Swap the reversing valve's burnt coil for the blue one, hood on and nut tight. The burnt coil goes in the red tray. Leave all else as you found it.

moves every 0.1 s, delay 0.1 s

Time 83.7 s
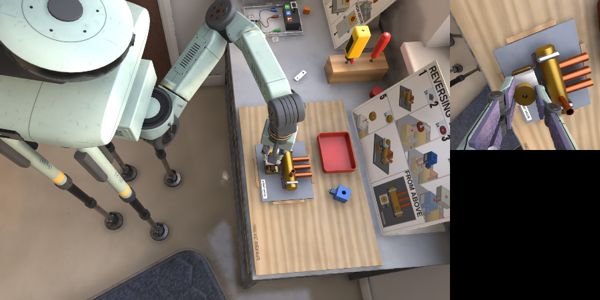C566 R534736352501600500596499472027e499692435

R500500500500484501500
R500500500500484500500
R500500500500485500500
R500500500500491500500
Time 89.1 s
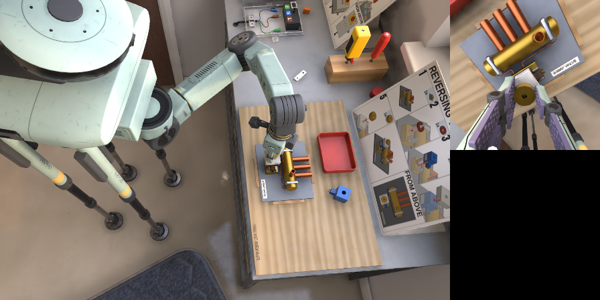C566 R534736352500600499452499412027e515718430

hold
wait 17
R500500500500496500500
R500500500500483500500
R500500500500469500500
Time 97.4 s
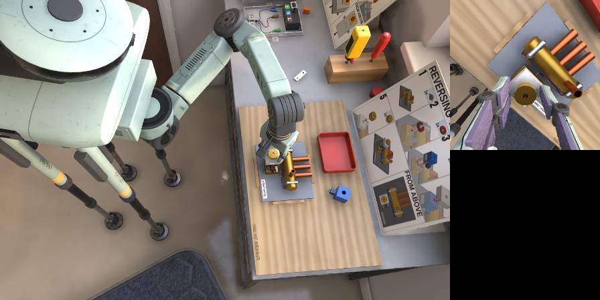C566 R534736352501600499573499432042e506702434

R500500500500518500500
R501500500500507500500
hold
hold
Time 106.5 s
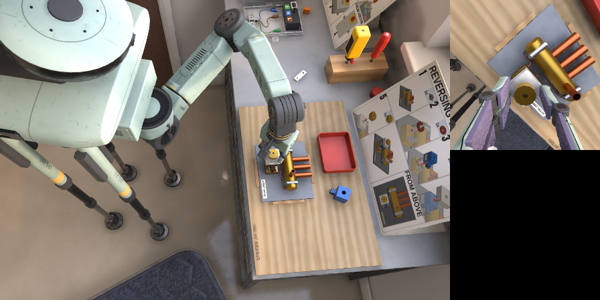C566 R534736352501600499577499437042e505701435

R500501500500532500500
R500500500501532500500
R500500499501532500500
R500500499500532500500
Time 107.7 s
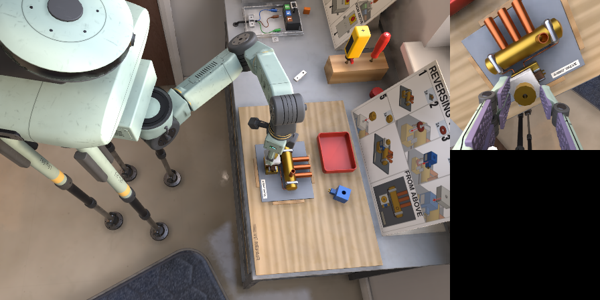C566 R534736352500600498454499411042e515719430

hold
hold
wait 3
R500500500500500500460
R500500500500500500460
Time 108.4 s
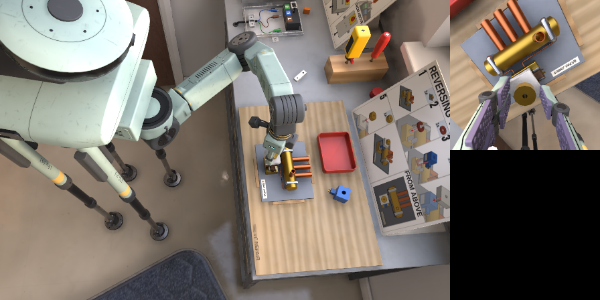C566 R534736352500600499452499412042e515719430

R500500500500500500460
hold
hold
hold
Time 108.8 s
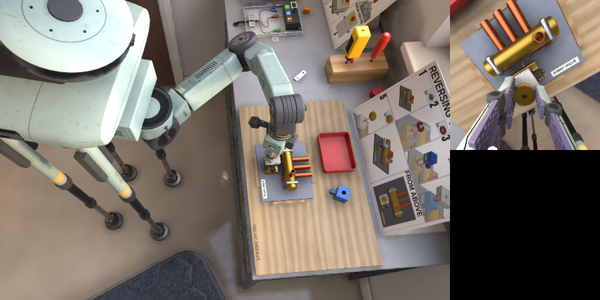C566 R534736352500600499452499412028e515719430

R500500500
hold
hold
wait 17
R500500500500496500500
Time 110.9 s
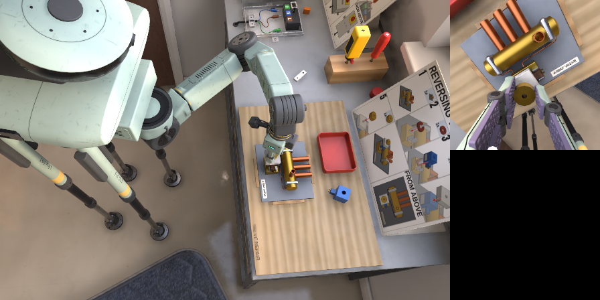C566 R534736352501600499452499412027e515719430

R500500500500483500500
R500500500500469500500
R500500500500462500500
R500500500500462500500
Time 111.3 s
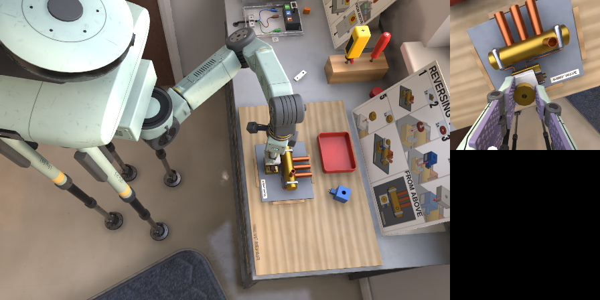C566 R534736352501600499480499402027e514716431

R500500500499461500500
R500500500499461500500
R500500500499462501500
R500500500499461501500
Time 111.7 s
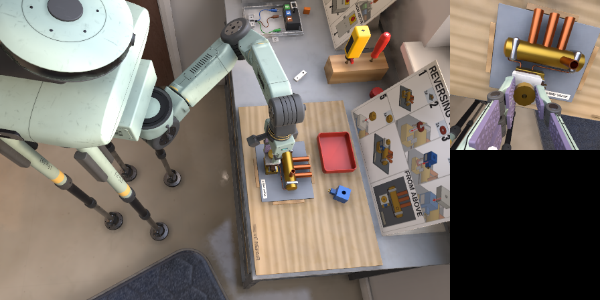C566 R534736352501600499535499406027e510709433

R500500500499462500500
R500500500499461500500
R500500500499462500500
R500500500500461500500
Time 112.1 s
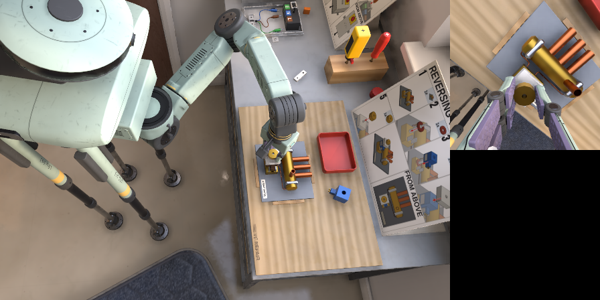C566 R534736352501600499579499439027e505701434

R500500500500461500500
R500500500499462500500
R500500500499466500500
R500500500500479500500
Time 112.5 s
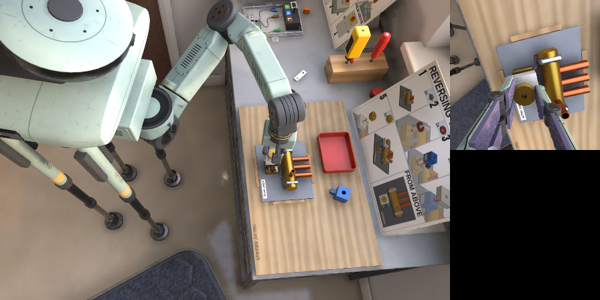C566 R534736352501600499599499490027e500693435

R500500500500492500500
hold
hold
hold
hold
R500499500
hold
R500500500
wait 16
R500500500500500500515
hold
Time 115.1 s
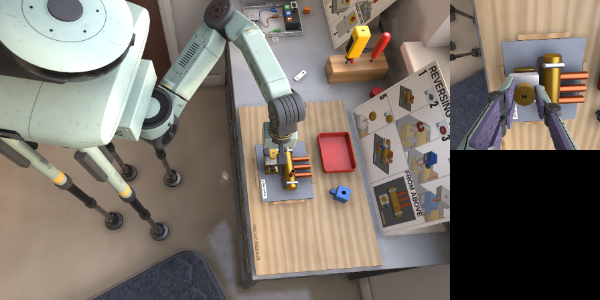C566 R534736352501600500600499503027e499690435

hold
hold
hold
hold
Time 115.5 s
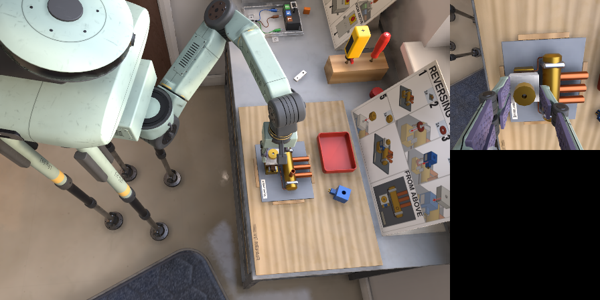C566 R534736352501600500600499503042e499690435

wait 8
R500500500500504500500
R500500500500515500500
R500500500500526500500
R500500500500531500500
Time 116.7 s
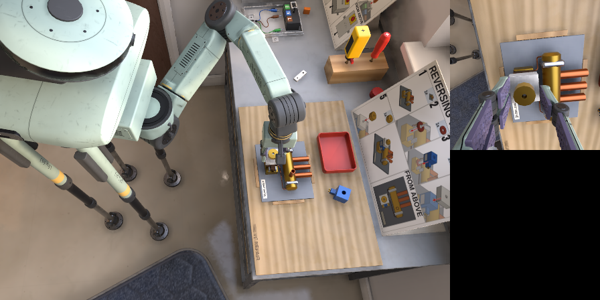C566 R534736352501600500600499494042e499692435

R500500500500532499500
R499500500500532499500
R499500500501532500500
R500500499501533500500
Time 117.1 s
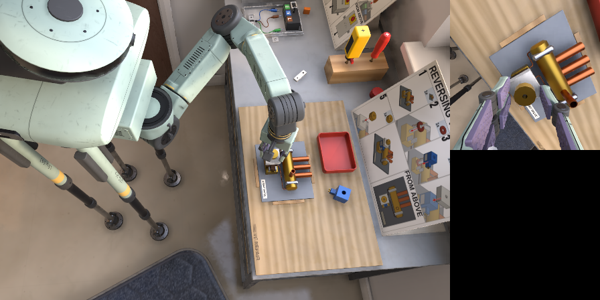C566 R534736353501600499587498450042e504699435

R501501499500532500500
R500501500500528500500
R500500500500517500500
hold
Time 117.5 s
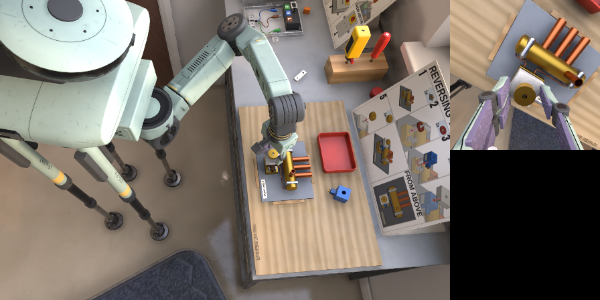C566 R534736352501600499556498417042e508706434

hold
hold
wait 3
R499500500500500500460
R499500500500500500460
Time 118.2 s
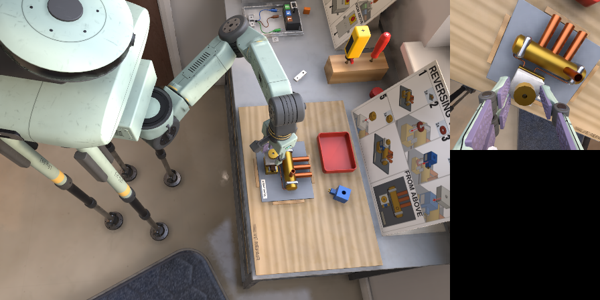C566 R534736352501600499552498415042e508707434

R500500500500500500460
hold
hold
hold
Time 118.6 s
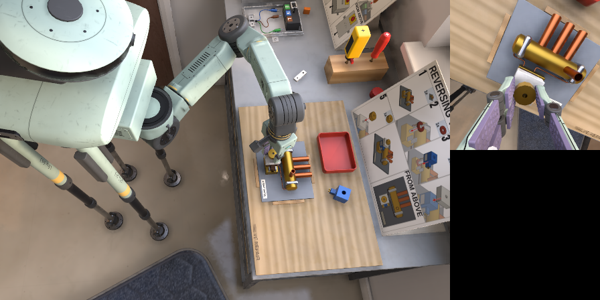C566 R534736352501600499552498415028e508707434

hold
hold
hold
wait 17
R500500500500496500500
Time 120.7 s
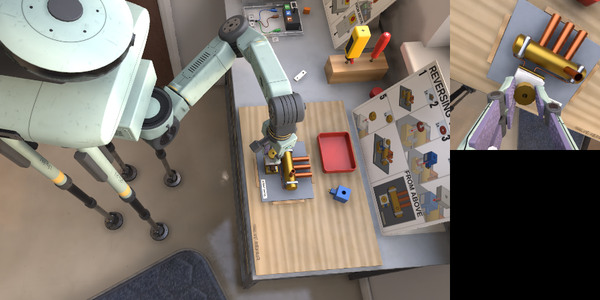C566 R534736352501600499552498415027e508707434

R500500500500484500500
R500500500500474500500
R500500500500469500500
R500500500500467500500
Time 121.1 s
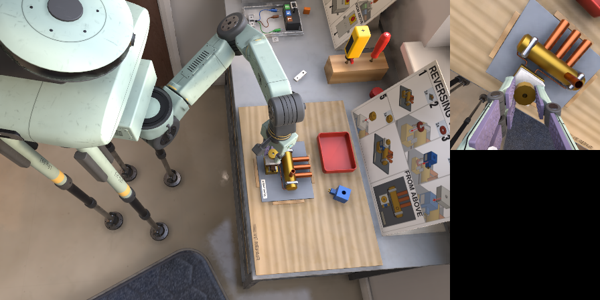C566 R534736352501600499568498427027e507704434

R500500500500468500500
R500500500500468500500
R500500500500468501500
R500500500500469501500
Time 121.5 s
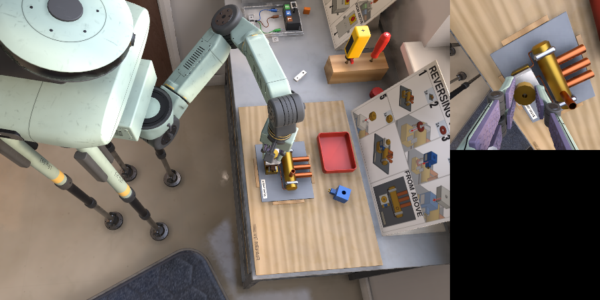C566 R534736352501600499594498466027e503697435

R500500500500472500500
R500500500500483500500
hold
hold
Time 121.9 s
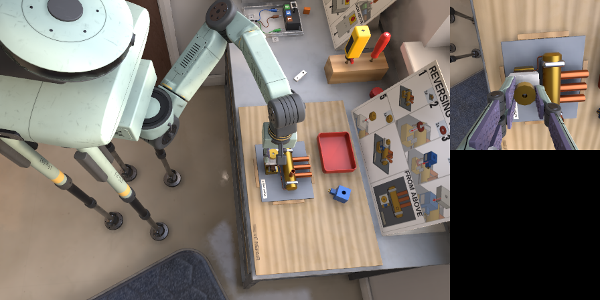C566 R534736352501600500600499502027e499691434

hold
hold
R500499500
hold
R500500500
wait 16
R500500500500500500516
hold
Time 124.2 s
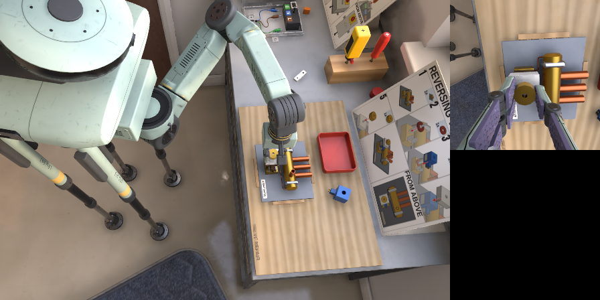C566 R534736352501600500600499502027e499691434

hold
hold
hold
hold
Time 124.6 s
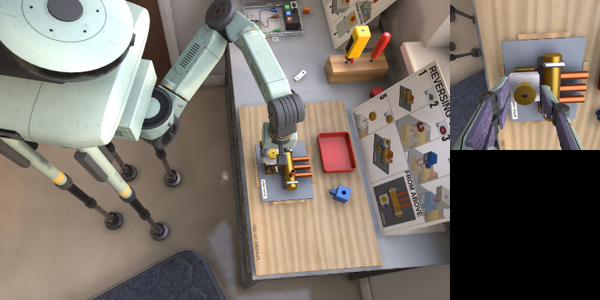C566 R534736352501600500600499502043e499691434

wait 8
R500500500500503500500
R500500500500514500500
R500500500500525500500
R500500500500531500500
R500500500500533499500
